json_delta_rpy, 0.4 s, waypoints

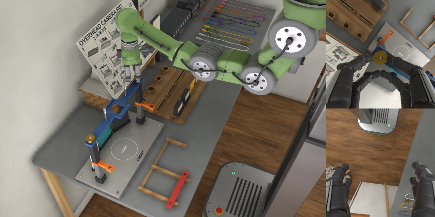R 84 -368 191, 0 0 -100, 98 17 0, 126, tips 18 -74 147, 18 74 147, -18 74 147, -18 -74 147. L 599 138 281, 0 0 -100, -58 82 1, 22, tips 18 18 147, 18 -20 147, -18 -6 142, -18 6 142. Base. Camera 89 952 1133, 29 -62 -73, -90 -43 0

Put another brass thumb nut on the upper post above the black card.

{"right": {"middle": {"middle_x": 0.0, "middle_y": -0.1, "middle_z": 0.0}, "ring": {"ring_x": 0.0, "ring_y": 0.1, "ring_z": 0.0}}, "left": {"position": {"x": 2.8, "y": -17.4, "z": 0.2}, "rotation": {"roll": -0.5, "pitch": -0.2, "yaw": -53.2}, "grip": 0.06, "thumb": {"thumb_x": -0.2, "thumb_y": -15.8, "thumb_z": -6.1}, "index": {"index_x": 0.0, "index_y": 22.7, "index_z": -8.9}, "middle": {"middle_x": 0.0, "middle_y": 6.7, "middle_z": -2.9}, "ring": {"ring_x": 0.0, "ring_y": -6.7, "ring_z": -3.0}}, "base": {"forward": 0.1, "left": -0.5, "turn_left": 0.0}}
